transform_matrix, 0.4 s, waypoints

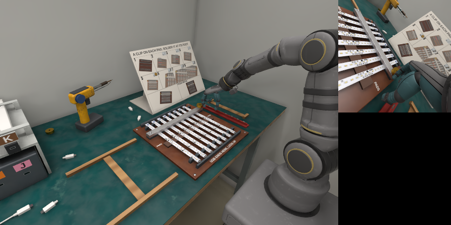R 471 -119 39, 1 0 -100, 94 35 0, 28, tips 12 8 105, 13 61 105, 5 36 62. Base. Camera 61 520 450, 62 -59 -52, -68 -74 2
matrix: -0.346 0.938 0.005 0.471 0.938 0.346 -0.003 -0.119 -0.004 0.004 -1.000 0.039; gripper: 0.028; thumb: 0.012 0.008 0.105; index: 0.013 0.061 0.105; middle: 0.005 0.036 0.062
base: 0.000 0.000 0.000

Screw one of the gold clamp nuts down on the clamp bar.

matrix: -0.352 0.936 0.001 0.477 0.936 0.352 -0.001 -0.097 -0.001 0.001 -1.000 0.040; gripper: 0.033; index: 0.014 0.073 0.106
